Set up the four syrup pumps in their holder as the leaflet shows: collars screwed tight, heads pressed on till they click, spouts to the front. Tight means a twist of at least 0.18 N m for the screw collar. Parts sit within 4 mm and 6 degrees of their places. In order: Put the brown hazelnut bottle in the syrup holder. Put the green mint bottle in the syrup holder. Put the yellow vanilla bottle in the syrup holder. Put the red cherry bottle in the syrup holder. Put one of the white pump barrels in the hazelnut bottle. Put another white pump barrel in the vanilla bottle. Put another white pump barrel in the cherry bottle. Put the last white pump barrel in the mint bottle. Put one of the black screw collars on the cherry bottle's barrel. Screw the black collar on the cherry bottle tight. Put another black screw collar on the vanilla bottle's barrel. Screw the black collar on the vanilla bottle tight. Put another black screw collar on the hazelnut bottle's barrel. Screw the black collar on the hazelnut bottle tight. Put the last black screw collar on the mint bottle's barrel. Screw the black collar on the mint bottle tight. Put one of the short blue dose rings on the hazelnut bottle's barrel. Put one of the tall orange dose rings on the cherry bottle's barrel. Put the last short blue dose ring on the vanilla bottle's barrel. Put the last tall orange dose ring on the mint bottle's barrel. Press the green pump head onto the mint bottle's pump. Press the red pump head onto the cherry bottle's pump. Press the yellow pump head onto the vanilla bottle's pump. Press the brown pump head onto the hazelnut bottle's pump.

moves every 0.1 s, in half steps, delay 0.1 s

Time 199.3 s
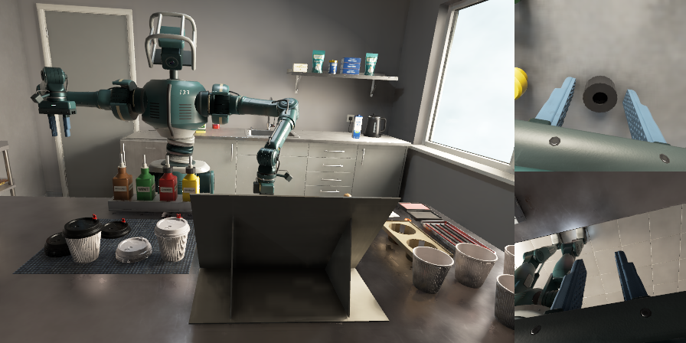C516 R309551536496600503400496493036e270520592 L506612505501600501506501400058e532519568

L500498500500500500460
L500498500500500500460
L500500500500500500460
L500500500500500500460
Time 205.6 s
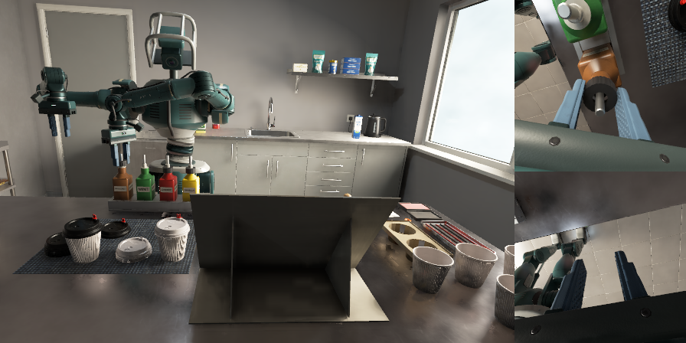C516 R309551536496600503400496493036e270520592 L373573519501600500456500410036e449499528

L500510500e498500500
hold
hold
L500502500502500500500
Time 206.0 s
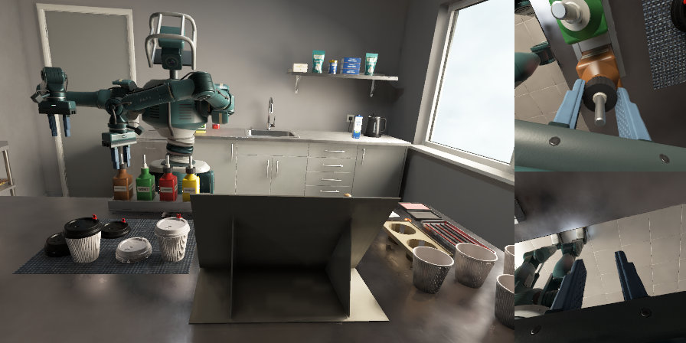C516 R309551536496600503400496493036e270520592 L373575519501600500456500410036e449499528

hold
hold
L500502502500544500500
L500502502500586500500
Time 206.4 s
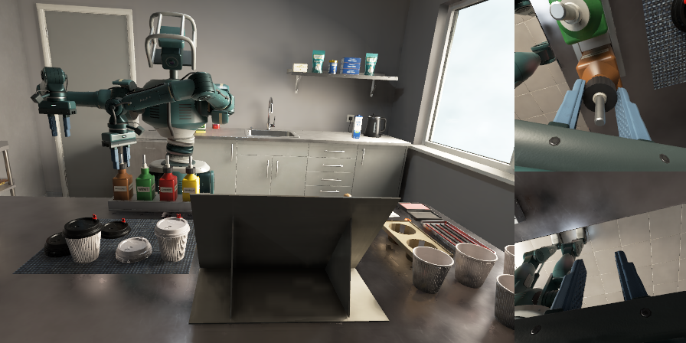C516 R309551536496600503400496493036e270520592 L373575518501600500456501410036e449499527

L500502502500606500500e505516495
L500502502502610500500
L500502502502610500500
L500502500502608500500e502514498
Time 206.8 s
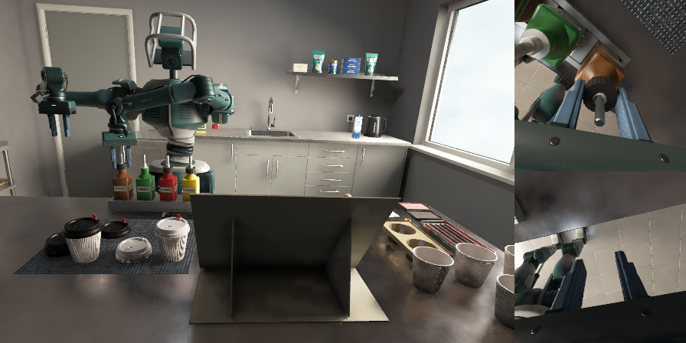C516 R309551536496600503400496493036e270520592 L374575521501600499409500458036e450503527

L500502500500608500500
L500502502500610500500
L500502502500610500500
L500502500500608500500e502510498
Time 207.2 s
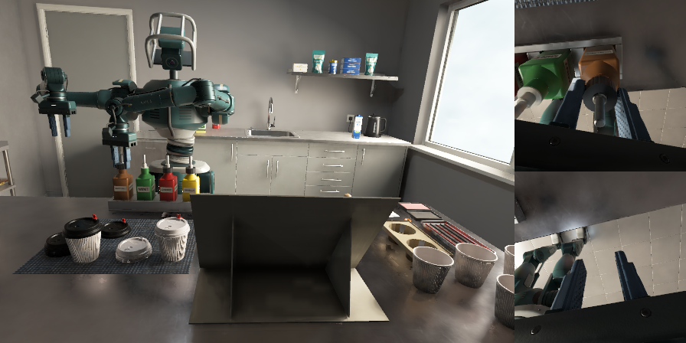C516 R309551536496600503400496493036e270520592 L377575522500600499403501525036e451506526

L500502500500608500500
L500502500500610500500
L500502500500610500500e500512498
L500502500500608500500
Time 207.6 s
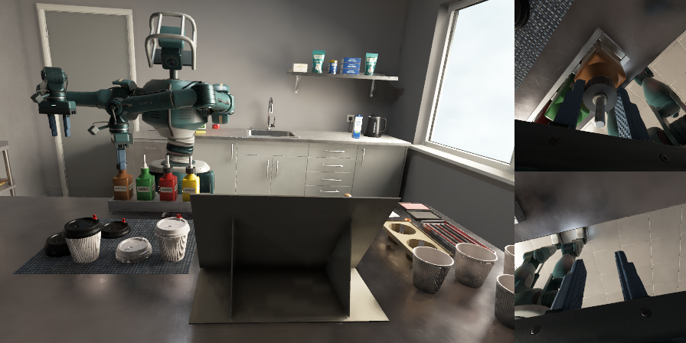C516 R309551536496600503400496493036e270520592 L380575521500600499457501590036e451508525

L500502500500608500500
L500502500500610500500e504506499
L500502500500610500500
L500502502500608500500
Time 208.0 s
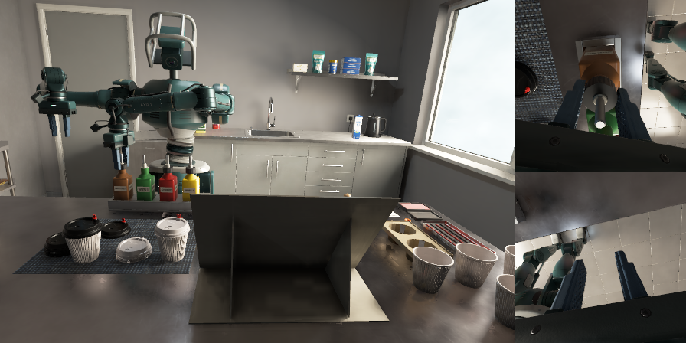C516 R309551536496600503400496493036e270520592 L382576518499600499533501594036e451510525

L500502502500608500500
L500502502500608500500e502504500
L500502500502608500500
L500502500502610500500
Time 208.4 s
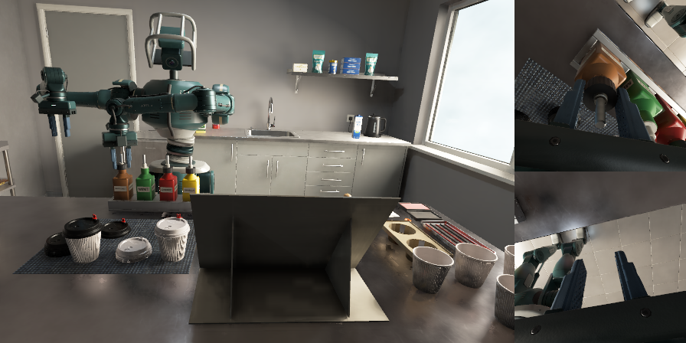C516 R309551536496600503400496493036e270520592 L380576515499600500590501544036e452512525

L500502500500610500500
L500502502500610500500e502502500
L500502500500608500500
L500502500500608500500
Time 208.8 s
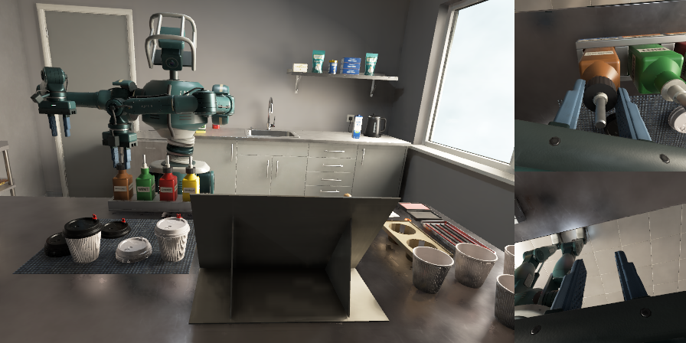C516 R309551536496600503400496493036e270520592 L377576514499600501595501468036e452513525

L500502500500608500500
L500502500500602500500e502502500
L500500502500566500500
L500500502500526500500
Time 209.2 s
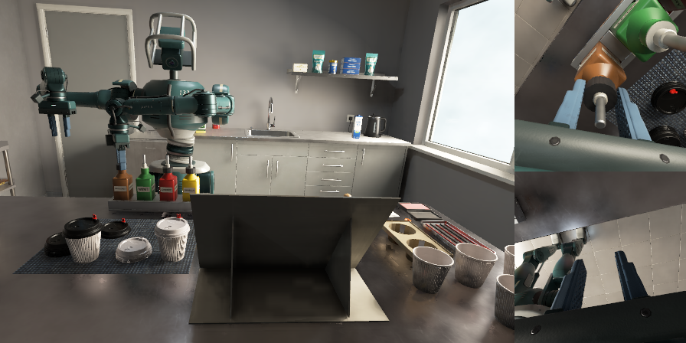C516 R309551536496600503400496493036e270520592 L374576515500600501546501411036e452515525

hold
hold
L500502500502500500515
L500502500502500500511
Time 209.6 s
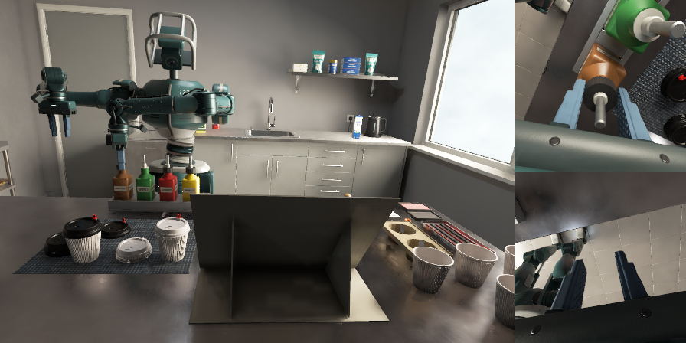C516 R309551536496600503400496493036e270520592 L374576515500600500536500407036e452514525

hold
hold
L500498500500492500500
L500498500500456500500
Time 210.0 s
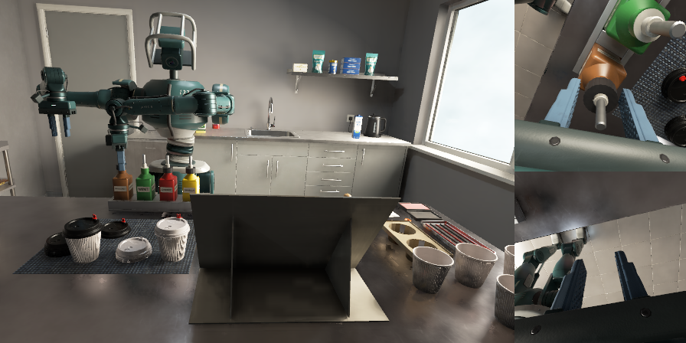C516 R309551536496600503400496493036e270520592 L374576515500600501536501407047e452514525

L500500500500416500500
L500500500500394500500e498494500
L500500500500388500500
L500500500500386500500
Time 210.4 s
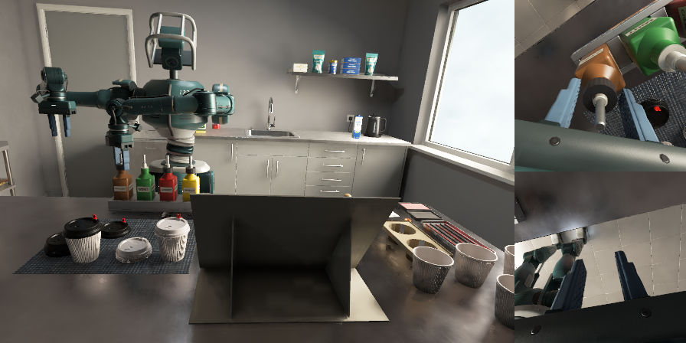C516 R309551536496600503400496493036e270520592 L376576514500600501582501443047e452514525

L500502500500388500500e496492501
L500500498500388498500
L500500500500388498500
L500500500500388500500e496494501
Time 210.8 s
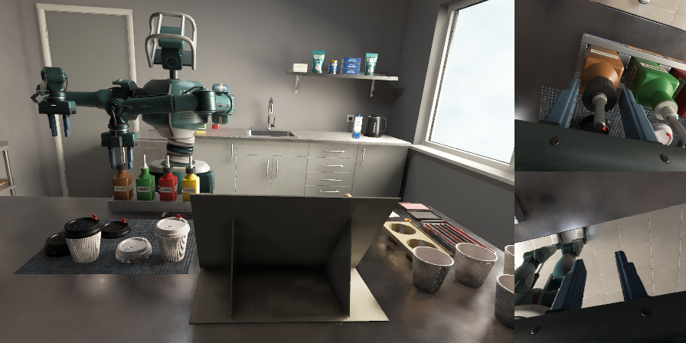C516 R309551536496600503400496493036e270520592 L379576514499600501598500520047e452513525

L500500500500388500500
L500498500500386500500
L500500500500388500500e496492501
L500500500500388500500
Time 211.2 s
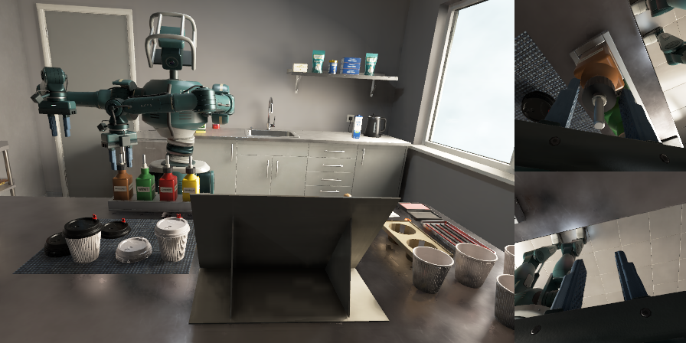C516 R309551536496600503400496493036e270520592 L381576517499600500553501585047e451512525

L500500500500388500500e498484502
L500500500500388500500
L500500500500388500500
L502500500500388500500
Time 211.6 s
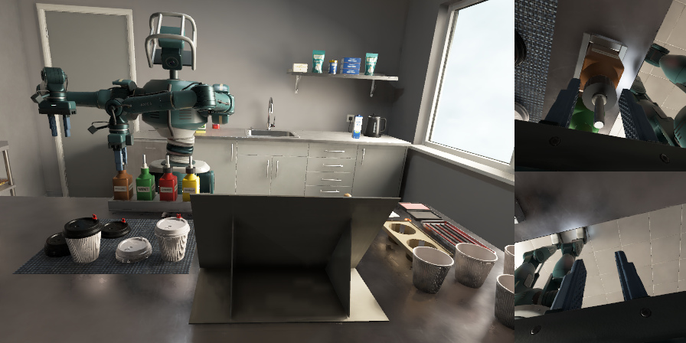C516 R309551536496600503400496493036e270520592 L381576520499600499486501599047e451509525

L502500500500386500500e498486502
L500500500500386500500
L498500500500388500500
L500500500500388500500e498488502
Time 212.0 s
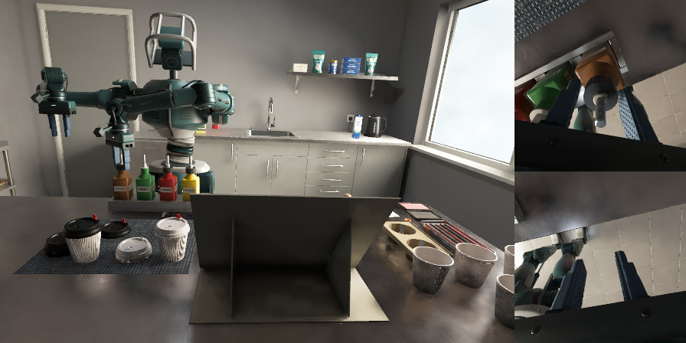C516 R309551536496600503400496493036e270520592 L378576522500600499413501550047e451507526

L500500500500388500500
L500500500500388500500
L498500500500388500500e497482505
L500500500500388500500
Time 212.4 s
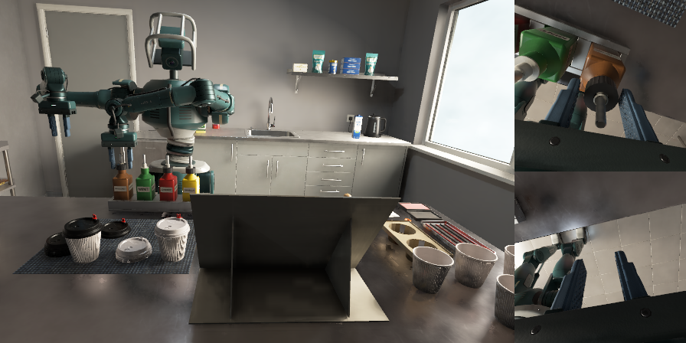C516 R309551536496600503400496493036e270520592 L375576522501600500404501472047e450505526

L500500500500388500500
L500500502500388500500e497482505
L500500500500396500500
L500498500500432500500
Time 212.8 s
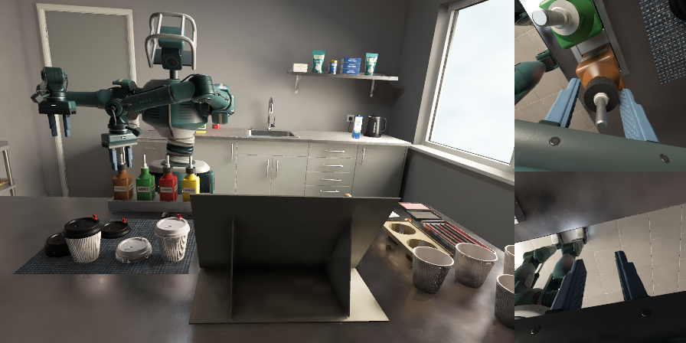C516 R309551536496600503400496493036e270520592 L373576519501600500445501417047e449501527

hold
hold
L500500500500500500460
L500500500500500500460
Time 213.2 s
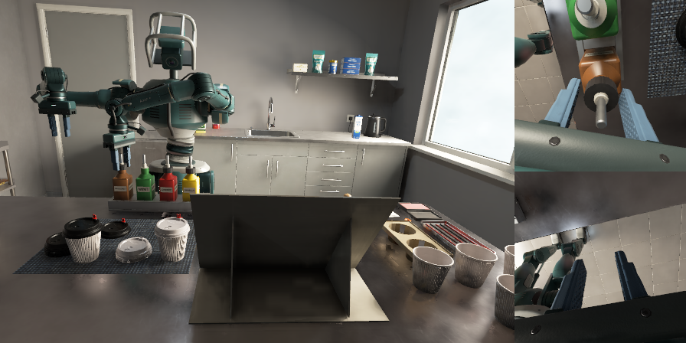C516 R309551536496600503400496493036e270520592 L373576518501600501472501404047e449500527

L500500500500500500460
L500500500500500500463
L500500500500508500500
L500500500500546500500
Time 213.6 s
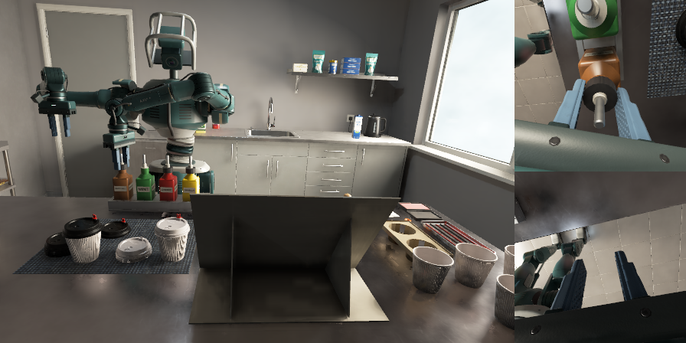C516 R309551536496600503400496493036e270520592 L373576518501600501472501404036e449500527

L500500500500586500500e506512497
L500502500500608500500
L500502502500612500500
L500502502500614500500e503516495
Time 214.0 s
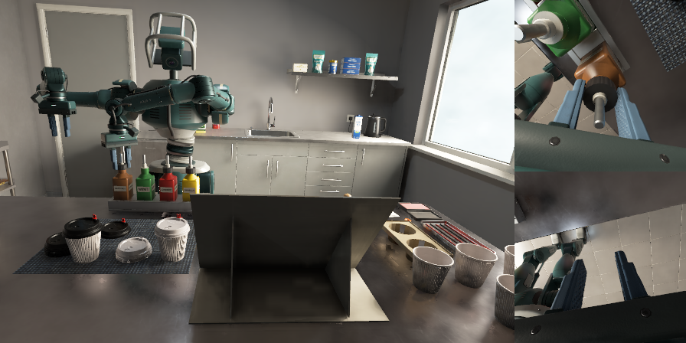C516 R309551536496600503400496493036e270520592 L373576520501600500422501437036e449502527

L500502500500614500500
L500502500502614500500e504512497
L500502500502614500500
L500502500500614500500
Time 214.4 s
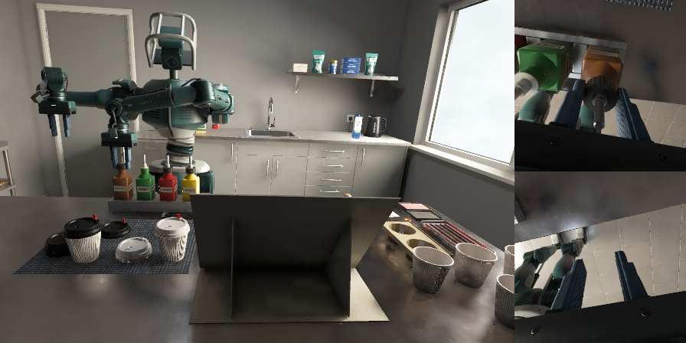C516 R309551536496600503400496493036e270520592 L376576522501600499401501513036e450505526

L500502502500614500500e504514497
L500502502500612500500
L500502502502612500500e500512498
L500502500502614500500
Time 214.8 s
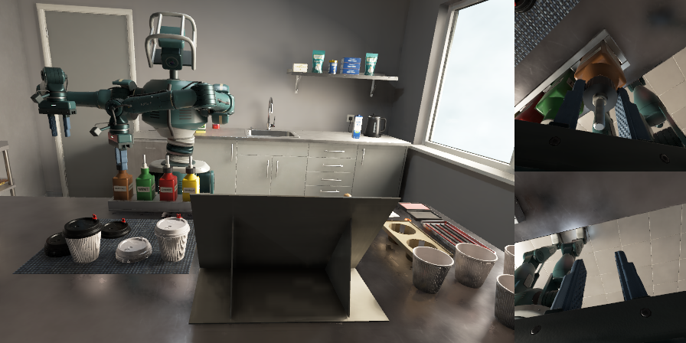C516 R309551536496600503400496493036e270520592 L379576522500600498434501575036e451508525

L498502500502614500500e504508499
L498502502502614500500
L498502502502614500500
L500502502502614500500e506510499
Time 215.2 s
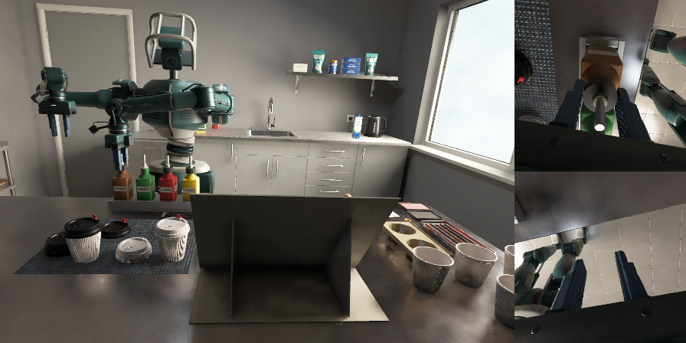C516 R309551536496600503400496493036e270520592 L381576518500600499519501598036e451510525

L500500502502612500500
L500500502502614500500
L500500502502614500500e500508498
L500502502502614500500
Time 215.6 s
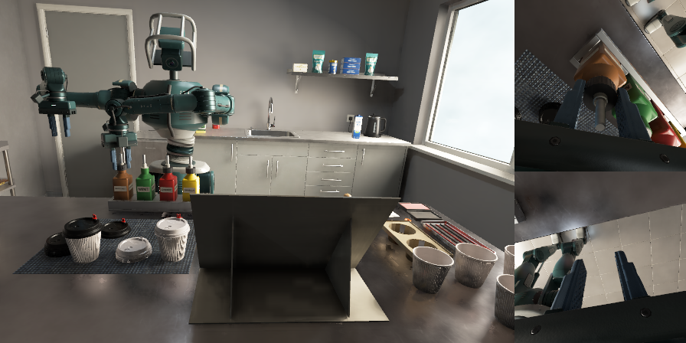C516 R309551536496600503400496493036e270521592 L380576515499600500584501554036e451512525

L500502500500612500500
L502502500500614500500e502504500
L500500500500614500500
L500500500500614500500
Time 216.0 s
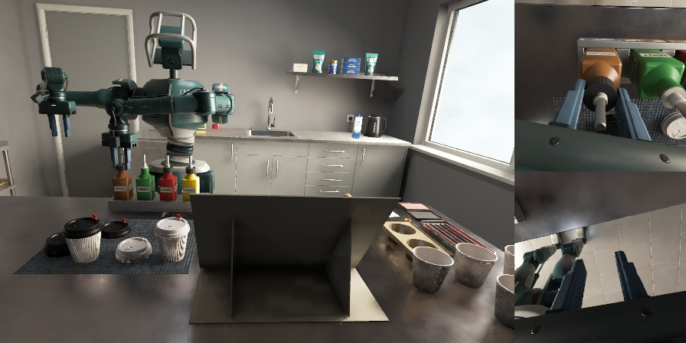C516 R309551536496600503400496493036e270520592 L378576514499600501599501486036e452514525

L500500500500614500500e502504500
L500502502500614500500
L500502502500606500500
L500502502502568500500
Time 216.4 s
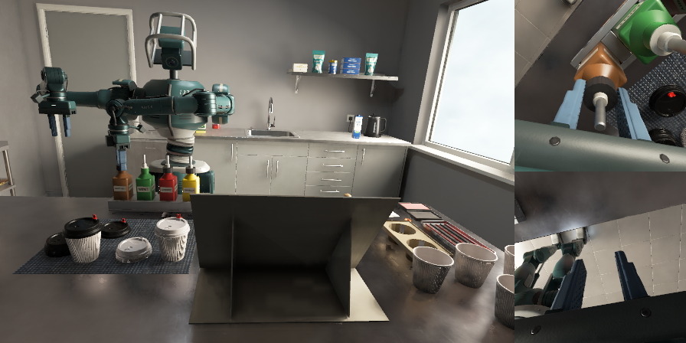C516 R309551536496600503400496493036e270520592 L374576515500600500549500413036e452515525

L500502500502526500500
hold
hold
L500500502500500500514
L500500502500500500511
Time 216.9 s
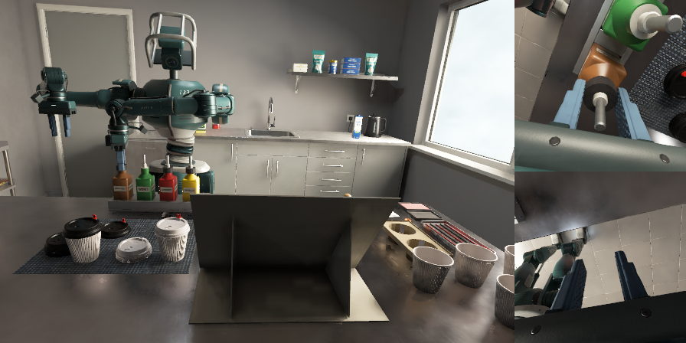C516 R309551536496600503400496493036e270520592 L374577515500600501531501405036e452515525

hold
hold
L500500498500476500500
L500500498500434500500e496492501
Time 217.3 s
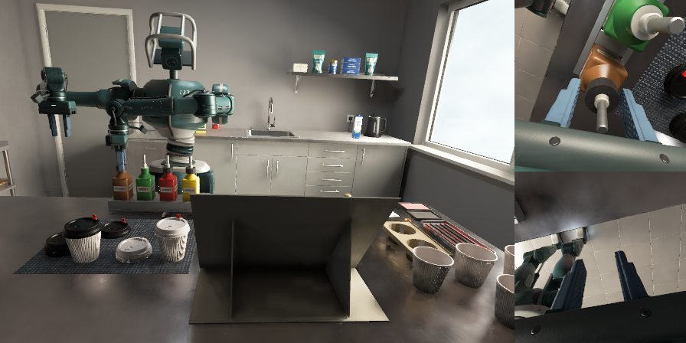C516 R309551536496600503400496493036e270520592 L374577516500600501531500405047e452515525

L500500500500400500500
L500500500500388500500
L500500500500386500500e498496500
L500500500500386500500
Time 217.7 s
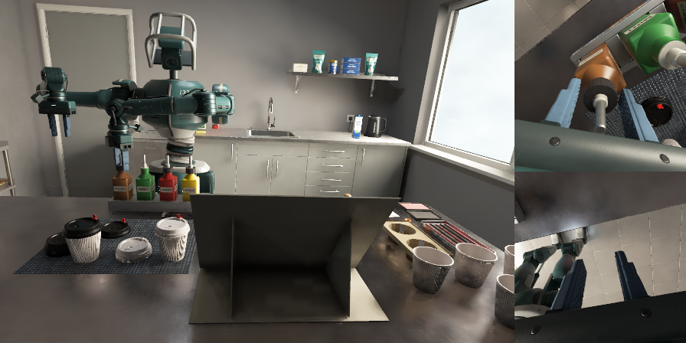C516 R309551536496600503400496493036e270520592 L376577514500600501580500439047e452515525

L500500500500386500500e498492500
L500502500500388500500
L500500500500386500500e502490502
L500500500500386500500
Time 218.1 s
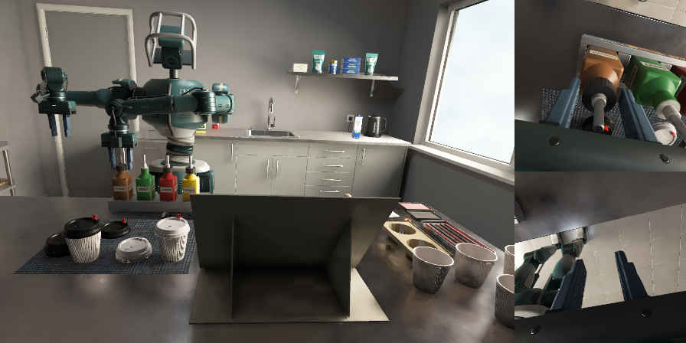C516 R309551536496600503400496493036e270519592 L379577514499600500599501516047e451513525

L500498500500386500500
L500498500500386500500e498490500
L500500500500388500500
L500500500500388500500e500486502
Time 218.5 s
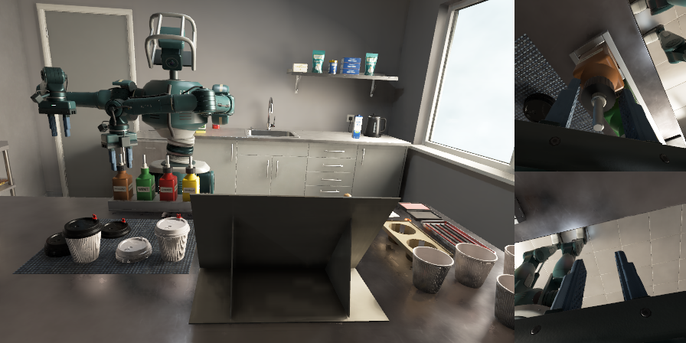C516 R309551536496600503400496493036e270520592 L381577517499600500556501583047e451512525

L500502500500386500500
L500500500500386500500
L500500500500386500500e500488502
L500500500500386500500
